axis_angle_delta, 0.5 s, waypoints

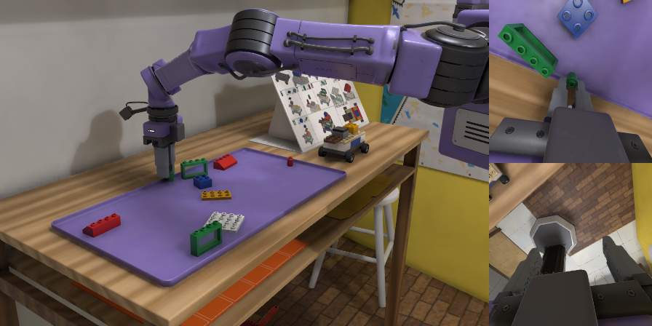R 402 -257 303, 0 0 -100, 0 -100 0, 94. L 593 502 32, 0 0 -100, -61 79 0, 14. Camera -408 861 424, 82 -47 -34, -49 -87 0

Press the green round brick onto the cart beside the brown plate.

right position: -0.1 -0.1 0.0; rotation: 0.01 -0.08 -1.00 0.4
left position: -0.4 -8.8 7.3; rotation: 0.65 0.70 -0.31 0.2; gripper: 0.0
